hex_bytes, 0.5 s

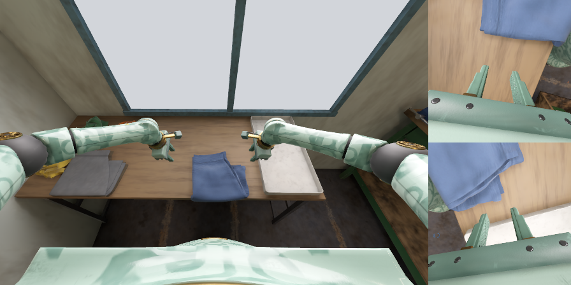R 175 604 403, -17 97 18, 0 -19 98, 40. L -195 605 403, 17 97 18, 0 18 -98, 40. Base. Head 0 52. Camera 1567, 0 79 62, 100 0 0

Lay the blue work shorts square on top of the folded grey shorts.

8E746580B55680478881C98DBC8835ABA7EB88F80D800800800800800
